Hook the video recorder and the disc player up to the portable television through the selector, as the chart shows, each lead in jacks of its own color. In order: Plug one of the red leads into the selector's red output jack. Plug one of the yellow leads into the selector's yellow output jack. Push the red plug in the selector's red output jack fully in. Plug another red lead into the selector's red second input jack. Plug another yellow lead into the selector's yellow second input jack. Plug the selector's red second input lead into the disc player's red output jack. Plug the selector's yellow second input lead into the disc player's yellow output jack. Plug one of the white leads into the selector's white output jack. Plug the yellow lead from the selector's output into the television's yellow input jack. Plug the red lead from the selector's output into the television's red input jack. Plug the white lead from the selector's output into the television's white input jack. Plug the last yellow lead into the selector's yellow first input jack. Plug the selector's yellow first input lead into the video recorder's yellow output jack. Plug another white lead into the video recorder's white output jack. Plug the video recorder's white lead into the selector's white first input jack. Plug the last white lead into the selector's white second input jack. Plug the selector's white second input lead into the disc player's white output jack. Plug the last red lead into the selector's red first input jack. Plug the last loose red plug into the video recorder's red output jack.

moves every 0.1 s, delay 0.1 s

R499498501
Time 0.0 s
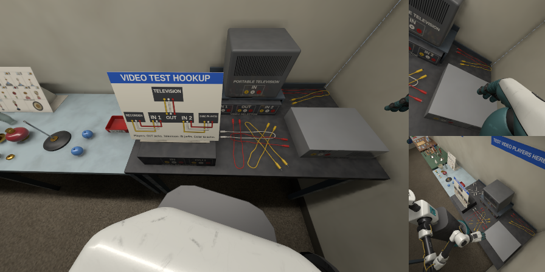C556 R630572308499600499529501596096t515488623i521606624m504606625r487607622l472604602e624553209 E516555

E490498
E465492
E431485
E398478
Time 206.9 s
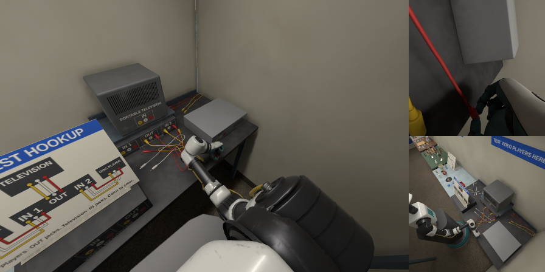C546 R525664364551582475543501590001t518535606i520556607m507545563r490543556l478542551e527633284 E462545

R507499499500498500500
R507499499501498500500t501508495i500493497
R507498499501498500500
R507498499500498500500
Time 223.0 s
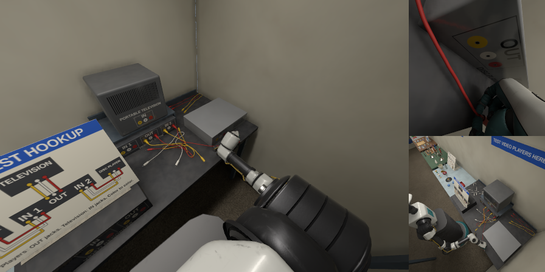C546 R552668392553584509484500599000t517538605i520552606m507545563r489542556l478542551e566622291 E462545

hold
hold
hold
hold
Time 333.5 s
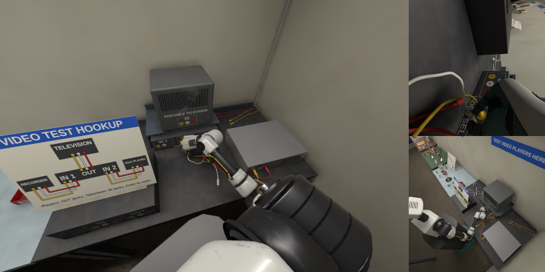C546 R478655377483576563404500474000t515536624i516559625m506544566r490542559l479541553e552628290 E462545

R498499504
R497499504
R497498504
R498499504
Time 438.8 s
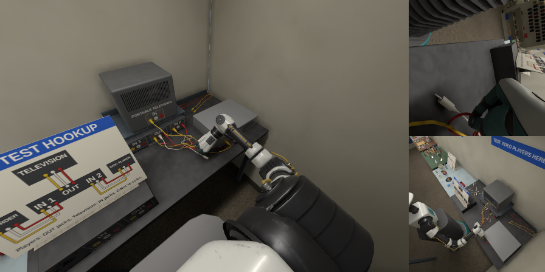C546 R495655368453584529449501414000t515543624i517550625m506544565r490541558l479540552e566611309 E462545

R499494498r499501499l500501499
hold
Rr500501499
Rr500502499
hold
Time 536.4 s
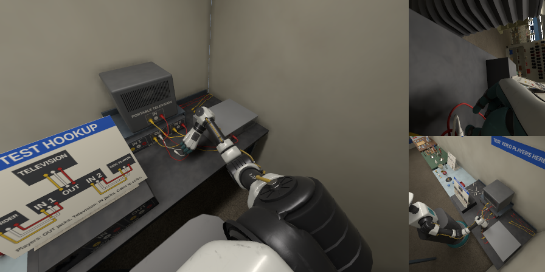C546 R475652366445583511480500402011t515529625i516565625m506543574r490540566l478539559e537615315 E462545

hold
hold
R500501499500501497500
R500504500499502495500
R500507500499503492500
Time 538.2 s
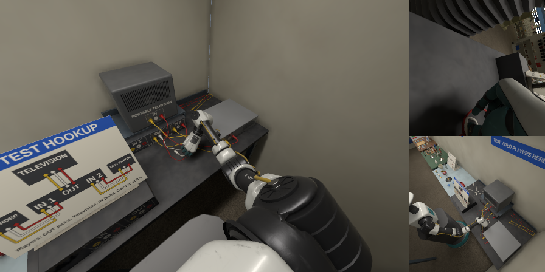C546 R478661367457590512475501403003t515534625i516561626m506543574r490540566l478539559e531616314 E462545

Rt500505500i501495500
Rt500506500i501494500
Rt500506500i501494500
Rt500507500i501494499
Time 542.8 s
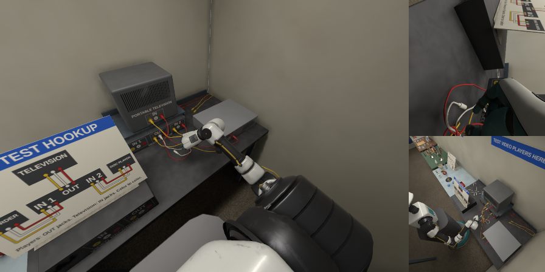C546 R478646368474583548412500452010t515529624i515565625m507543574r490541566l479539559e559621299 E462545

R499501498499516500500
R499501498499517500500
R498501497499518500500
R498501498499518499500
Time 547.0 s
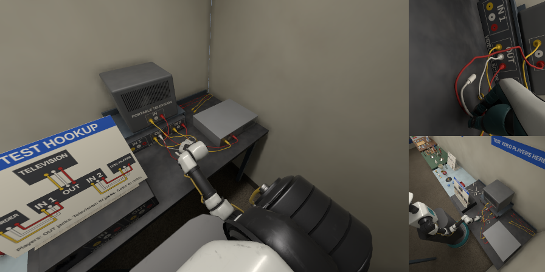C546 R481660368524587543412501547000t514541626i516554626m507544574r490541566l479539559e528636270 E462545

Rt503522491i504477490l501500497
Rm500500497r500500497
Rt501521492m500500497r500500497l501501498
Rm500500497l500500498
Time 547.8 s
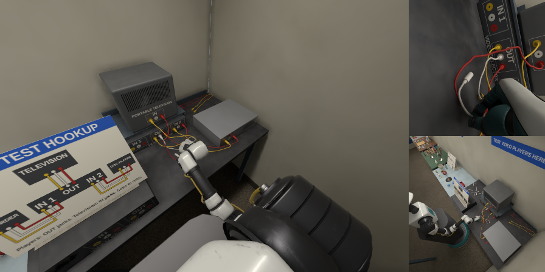C546 R481660368523587544411501546000t514542625i517553626m507544566r490541559l479540553e529635271 E462545

R500492497500498500500
R500492497m500501498r499501498l500501499
R500493497500498500500
R500493497m500501499r500501499l500501499
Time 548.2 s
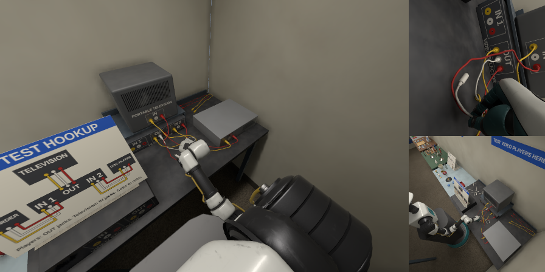C546 R481657368522587544410501544000t514542625i517553626m507544563r490542556l479541551e529635271 E462545

R501492498500498499500r500501499
R501492497
R501493497500498500500
R501494495
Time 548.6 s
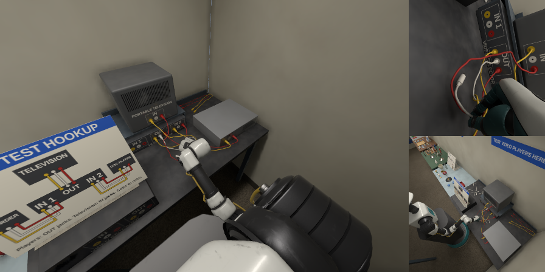C546 R482655367522587544409501542000t514542625i517553626m507545563r490543556l478542551e530635271 E462545

R502494495500498500500
R502493495500498500500
R503494495500498500500
R503496495
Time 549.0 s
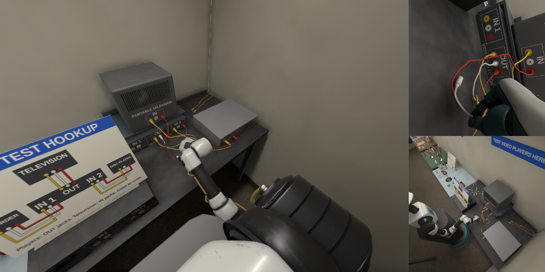C546 R483653365520587545408501539000t514542625i517553626m507545563r490543556l478542551e532636271 E462545

R503497494500498500500
R503497494
R503497494500498500500
R503497495
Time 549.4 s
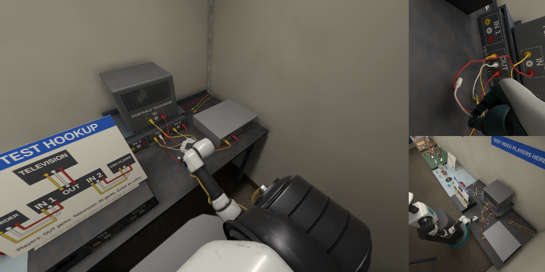C546 R484652363519587545407501537000t514542625i517553626m507545563r490543556l478542551e534636270 E462545

R503498495500499500500
R503499494500499500500
R503499494500498500500
R503498494
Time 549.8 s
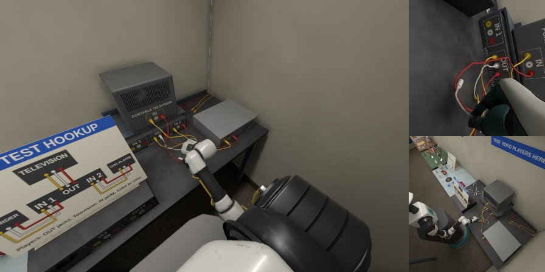C546 R485652361518587546407501536000t514542625i517553626m507545563r490543556l478542551e537636269 E462545

R503498494500498500500
R503499494
R504498495
R504498495500499500500
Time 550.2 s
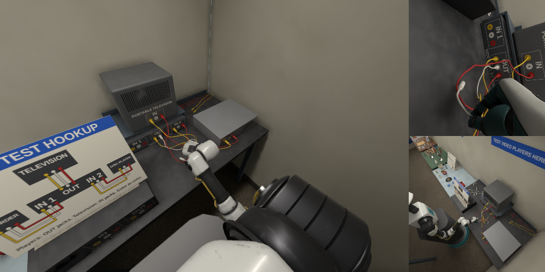C546 R487652359517587546406501534000t514542625i517553626m507545563r490543556l478542551e540636268 E462545

R504498494500498499500
R504499494
R503498494500499500500
R503498494500499500500
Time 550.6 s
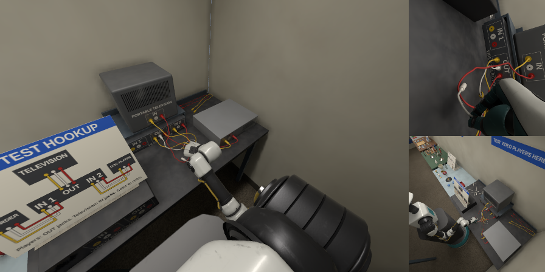C546 R489652357516587546405501532000t514542625i517553626m507545563r490543556l478542551e543635266 E462545

R504499493500498500500
R504499494
R504498494500498500500
R503498494
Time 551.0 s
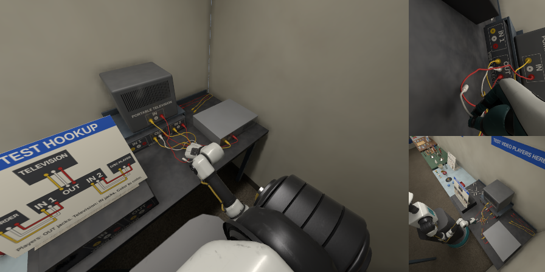C546 R490652356515587547405501530000t514542625i517553626m507545563r490543556l478542551e546635265 E462545

R503498493500499500500
R503498494500499500500
R503498494500498500500
R504499494
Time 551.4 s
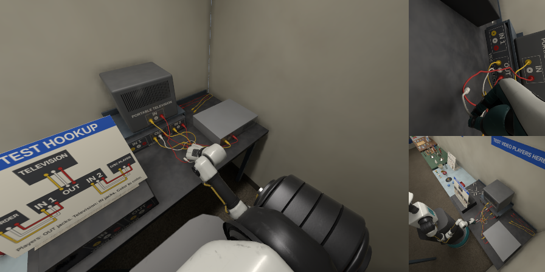C546 R492652354515587547404501528000t514542625i517553626m507545563r490543556l478542551e549634264 E462545

R503499493500498500500
R503498493
R502498494
hold
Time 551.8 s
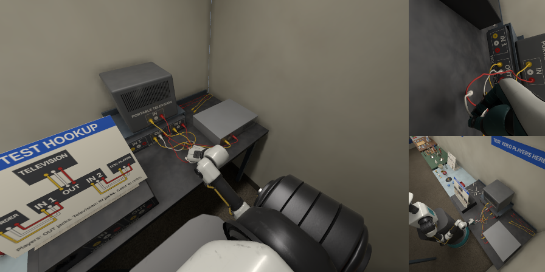C546 R493652351513587547403501526000t514542625i517553626m507545563r490543556l478542551e552634263 E462545

hold
hold
hold
R500498498
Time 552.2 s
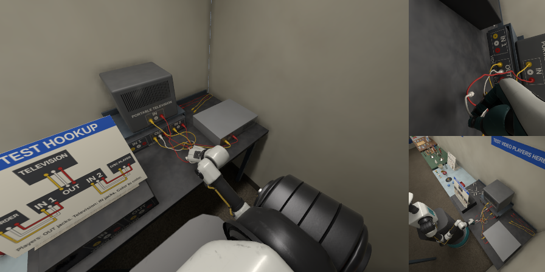C546 R493652351513587547403501526000t514542625i517553626m507545563r490543556l478542551e553634263 E462545

R502498496500499500500
R503498495
R504498494500499500500
R503498494500499500500
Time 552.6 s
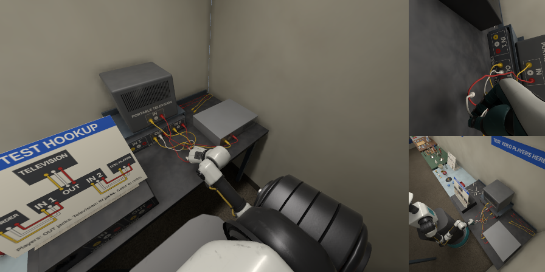C546 R494651350513587547403501525000t514542625i517553626m507545563r490543556l478542551e555633262 E462545

R503498494
R503498494500499500500
R503497493500499500500
R503497493
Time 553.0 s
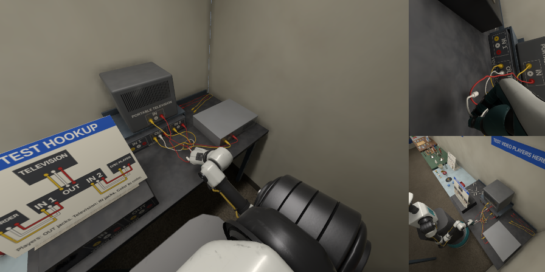C546 R496651348512587547403501524000t514542625i517553626m507545563r490543556l478542551e558632261 E462545

R503498494500499500500
R503498494
R503498494500498500500
R503498494
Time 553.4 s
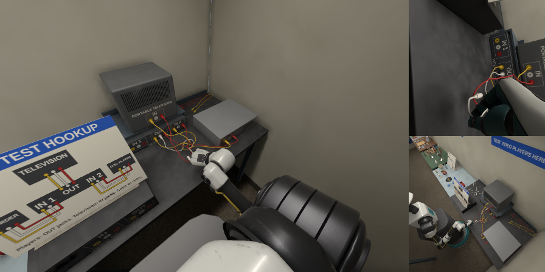C546 R497651346512587547403501523000t514542625i517553626m507545563r490543556l478542551e561631260 E462545

R503498494
R503498494500499500500
R503498494
R503498494
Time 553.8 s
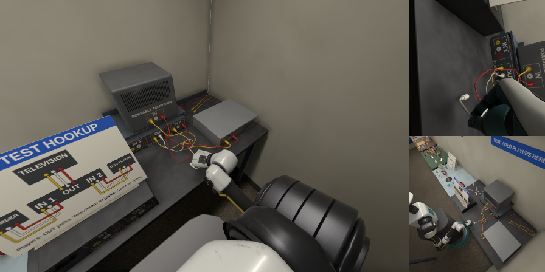C546 R499650344511587548402501521000t514542625i517553626m507545563r490543556l478542551e565629260 E462545

R503497494500499500500
R503497495
R503498495
R503498494501499500500
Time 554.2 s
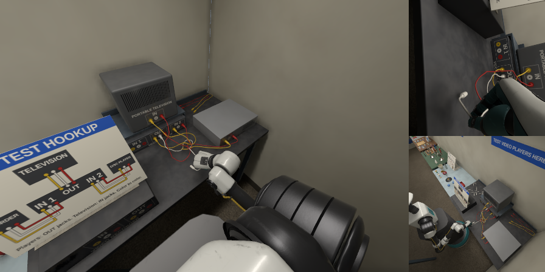C546 R500650342510587548402501520000t514542625i517553626m507545563r490543556l478542551e569627259 E462545

R503498494
R503498494500499500500
R503498494500499500500
R503498494
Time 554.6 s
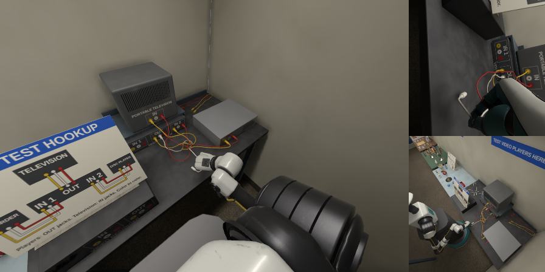C546 R502650340509587548402500519000t514542625i517553626m507545563r490543556l478542551e573625258 E462545

R502498495500499500500
R502498495500499500500
R502499494
R502499494500499499500
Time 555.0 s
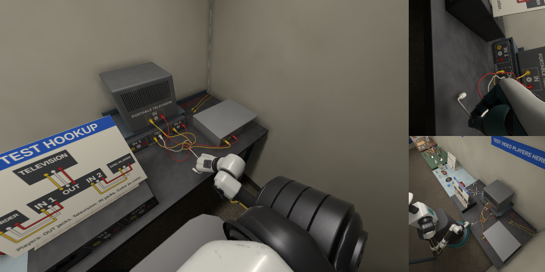C546 R503649338509587548401500517000t514542625i517553626m507545563r490543556l478542551e577623258 E462545

R502498494
R503498495500499500500
R503498495500499500500
R502499495500499500500
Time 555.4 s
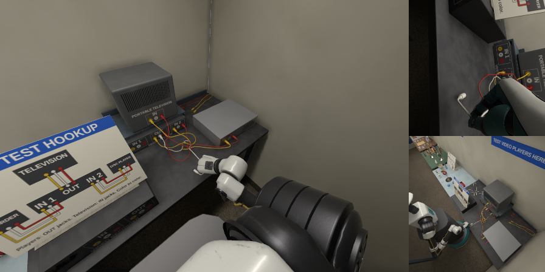C546 R505649336508587549401500516000t514542625i517553626m507545563r490543556l478542551e581620257 E462545

R500499496500499500500
hold
hold
R498502500500499500500
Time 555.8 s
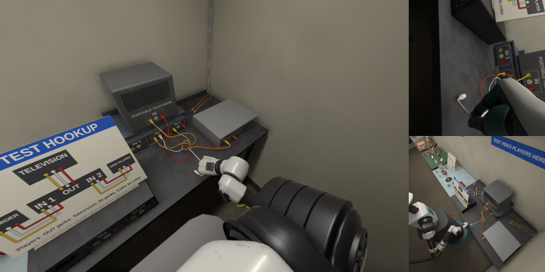C546 R505649335508587549401500515000t514542625i517553626m507545563r490543556l478542551e583618257 E462545

R498505500500498500500
R497509500500496500500
R497512499500495500500
R496513499500494500500
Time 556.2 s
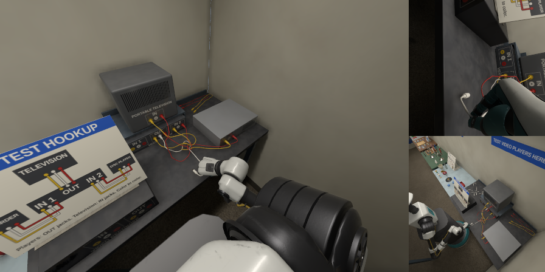C546 R505652335506587549401500511000t514542625i517553626m507545563r490543556l478542551e584618258 E462545

R496512500500494500500
R496509501500495500500
R497506500500497500500
R498503500
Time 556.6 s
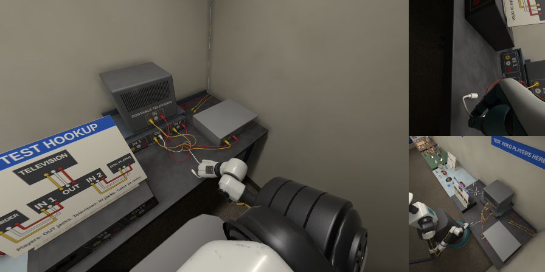C546 R504657335502587549400500504000t514542625i517553626m507545563r490543556l478542551e584618258 E462545

hold
R499499500
hold
hold
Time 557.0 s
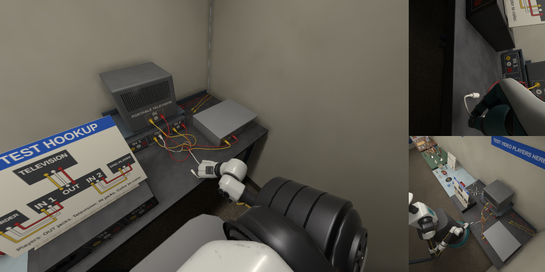C546 R503657335502587549400500503000t514542625i517553626m507545563r490543556l478542551e584618258 E462545

hold
hold
R497500500
hold
hold
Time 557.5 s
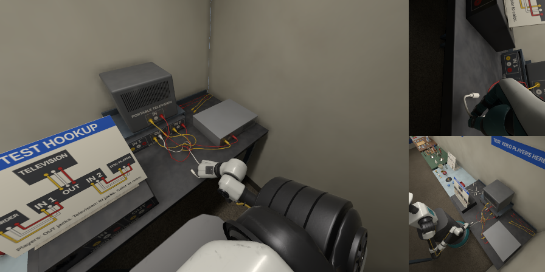C546 R503658335502587549400500503000t514542625i517553626m507545563r490543556l478542551e583618258 E462545

hold
hold
Rt502513495i502486494m500499502r500499502l500499501
Rt501498499i500501499m500499506r500499504l501498505
Rt501487499i499512499m500497508r500498508l500499506
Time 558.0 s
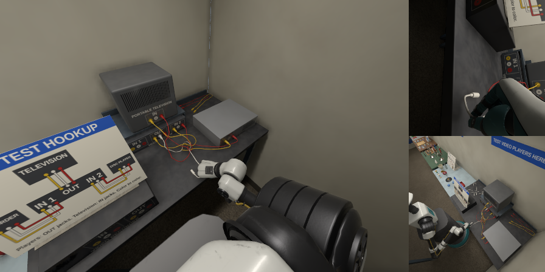C546 R503658335502587549400500503000t514542625i516553626m507544564r490542557l478541551e583619258 E462545

Rt501485499i499514499m500500506r500499505l501498507
Ri498512500m500500503l500499504
Rt500495500i499504501m500500502r500500502
Rm500500502l500500501
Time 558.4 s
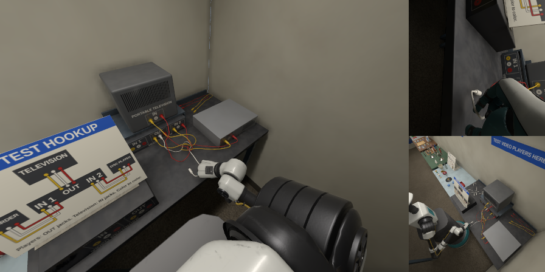C546 R503658335502587549400500503012t515528624i515566625m507543571r490541563l479539559e583619258 E462545

Ri500499500m500500502r500500502
Rr500500502
Rt500501500
hold
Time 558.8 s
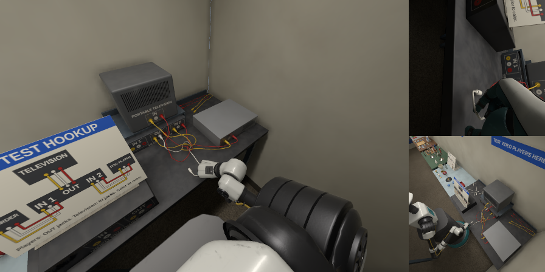C546 R503658335502587549400500503012t515528624i515566625m507543574r490540566l479539560e583619258 E462545

hold
R497490501500498499500t500503499i501497499
R495481502500497499500t500507498i501492498m499501499r500500498l500500499
R493481503501492500500t500502500i500498500m499501500r500499500l501500500
R492488503502488501500t500506499i500494499m500500499r500500499l500500499
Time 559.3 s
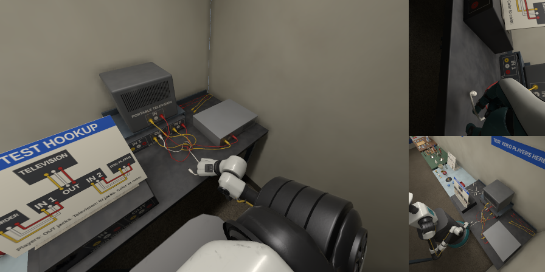C546 R502653336501587550400501500005t515532623i516561624m506543573r490540565l479539559e584617261 E462545

R493493503502484501500t501511497i502490497m500500497r500500497l501500497
R492496503502482501500t500496501i500503501m500500501r500500501l500500501
R493498503503481501500
R492500504503482501500i498508502r500500502l500500502
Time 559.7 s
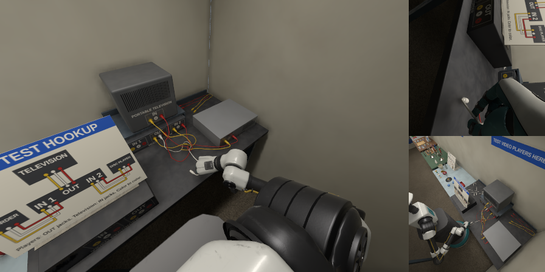C546 R499651337489585551402500478002t516535623i516559624m506543573r490540565l479539559e593608274 E462545

R492500503502481501500m500500501
R492500503502481502500
R493499503502482502500
R493499503503482501500
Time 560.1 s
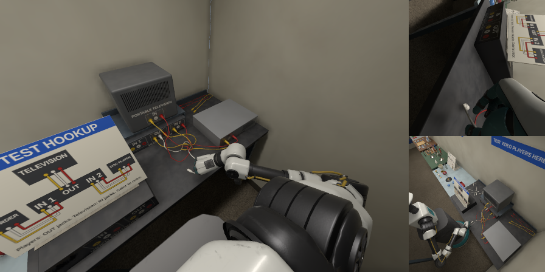C546 R496651338474583549411499454010t515529624i515564625m506544574r490540566l479539560e597598287 E462545

R493499503503482501500
R493500503502482501500
R493500503502483501500
R494499503501486501500
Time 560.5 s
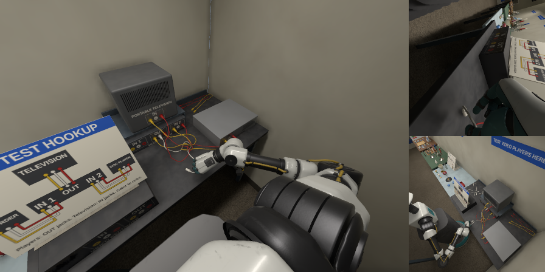C546 R494651339461581544425500434010t515529624i515564625m506544574r490540566l479539560e596594294 E462545

R495499502501489501500
R496499501501492500500
hold
hold
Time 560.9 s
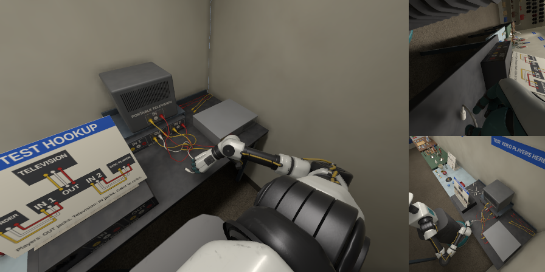C546 R492651340454580540435501424010t515529624i515564625m506544574r490540566l479539560e592597297 E462545

R499499499500500500500
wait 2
R498493500499500500500
R497487499498500499500
R490484499498501498500
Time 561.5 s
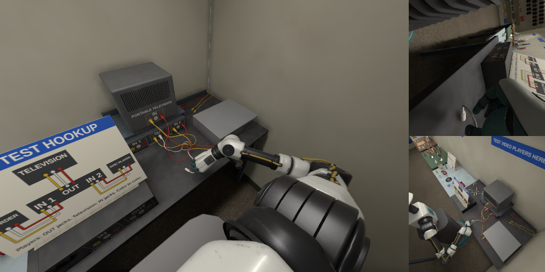C546 R492651340454580539436501424010t515529624i515564625m506544574r490540566l479539560e592597297 E462545

R483485497498501498500
R475491496498501498500
R472497496499502498500
R473507498499502498500
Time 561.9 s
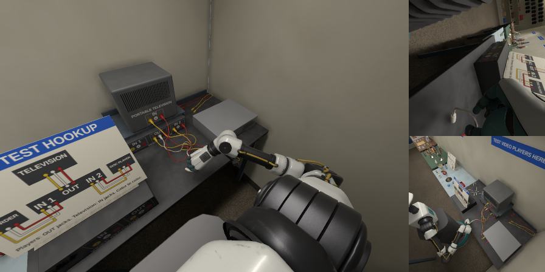C546 R487645339456582537435500424010t515529624i515564625m506544574r490540566l479539560e586604296 E462545

R479515502499502498500
R488520505
R495520507
R499515505
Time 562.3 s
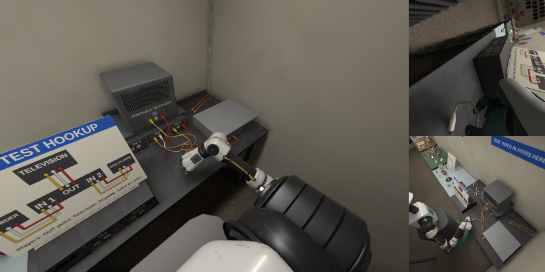C546 R479651340459583537433500426010t515529624i515564625m506544574r490540566l479539560e569622288 E462545

R500511503
hold
R499501500
hold
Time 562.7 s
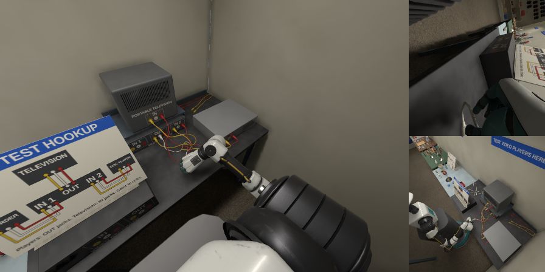C546 R479656341459583537433500426010t515529624i515564625m506544574r490540566l479539560e566624287 E462545

hold
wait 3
R500498499
hold
hold
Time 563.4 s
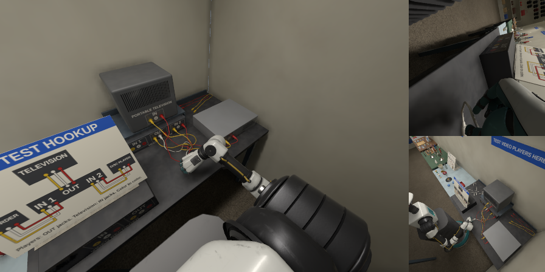C546 R479656341459583537433500426010t515529624i515564625m506544574r490540566l479539560e566624287 E462545

hold
R507501507
R516502514
R521503519
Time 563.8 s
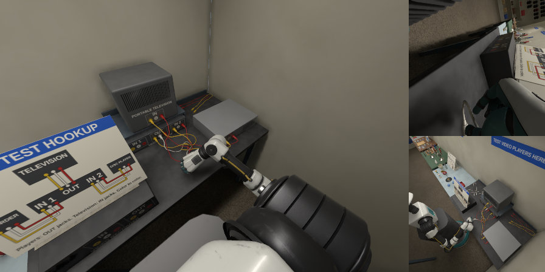C546 R481656343459583537433501426010t515529624i515564625m506544574r490540566l479539560e567623288 E462545

R520502518
R512501511
hold
hold
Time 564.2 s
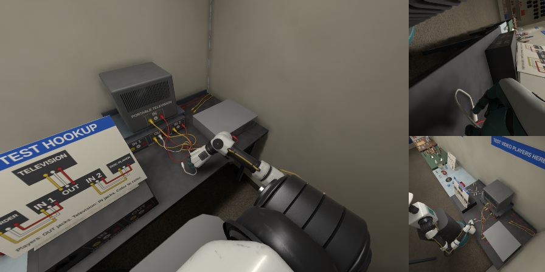C546 R487658349459583537433500426010t515529624i515564625m506544574r490540566l479539560e575616294 E462545

hold
hold
Rt500495500i500506500
Rt500487500i500514500
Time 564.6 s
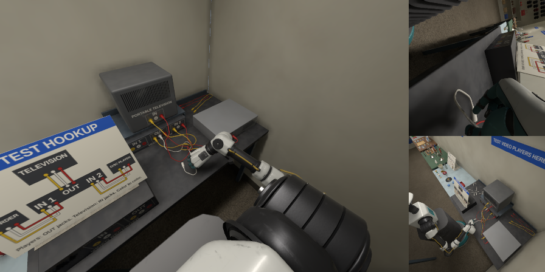C546 R487657349459583537433500426011t515529624i515564625m506544574r490540566l479539560e575616294 E462545

hold
hold
hold
hold
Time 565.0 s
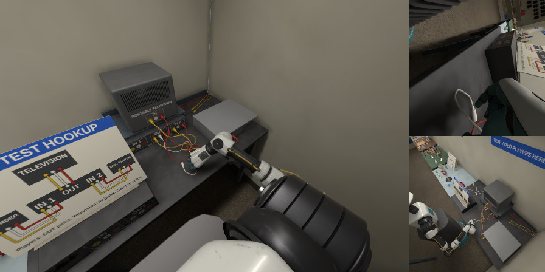C546 R487657349459583537433500426030t515516624i515578625m506544574r490540566l479539560e575616294 E462545

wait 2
R498490499
R497482499
R494478498501504500500
R490480497501509501500
